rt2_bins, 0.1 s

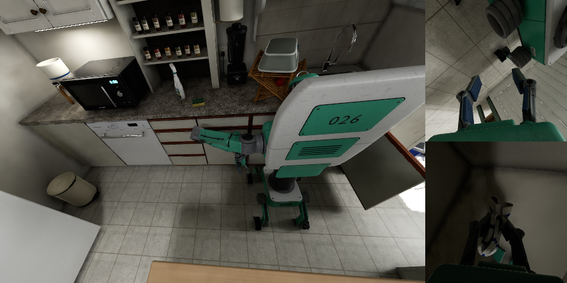R 486 -581 218, 64 -41 -65, -77 -24 -60, 10. L 83 286 433, -46 -24 -85, -31 -85 41, 60. Base. Camera -562 407 1581, 66 9 -75, 1 -99 -12

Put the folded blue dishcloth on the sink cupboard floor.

0 126 127 121 128 128 128 244 128 128 128 128 128 128 122 128 128 128
